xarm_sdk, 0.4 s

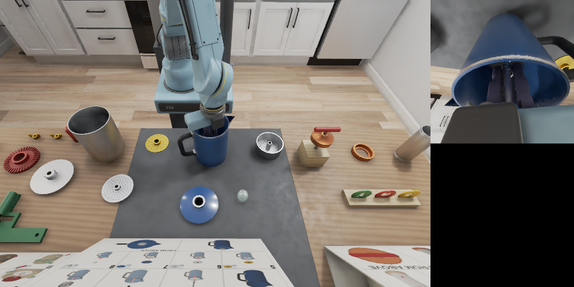R 413 133 121, 0 0 -100, 39 -92 0, 15. Camera 844 136 615, -61 1 -79, 0 100 1
arm.set_servo_cartesian([413.0, 132.5, 120.6, -180.0, 0.0, 22.9])
arm.set_gripper_position(175)

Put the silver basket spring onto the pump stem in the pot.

arm.set_servo_cartesian([412.9, 132.5, 120.9, -180.0, 0.0, 22.9])
arm.set_gripper_position(337)
